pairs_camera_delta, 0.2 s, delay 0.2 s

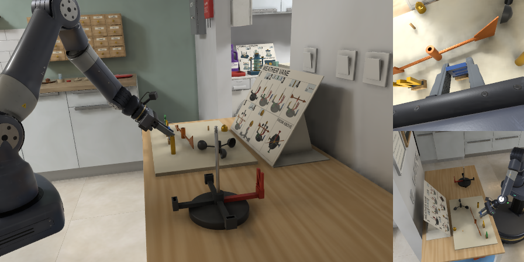R -97 7 1144, 77 55 32, 19 29 -94, 30. Base. Camera 399, -5 -95 -30

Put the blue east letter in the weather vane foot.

position x=-1 y=-25 z=-9 rotation rx=-0.1 ry=+0.0 rz=+0.0 grip=-29
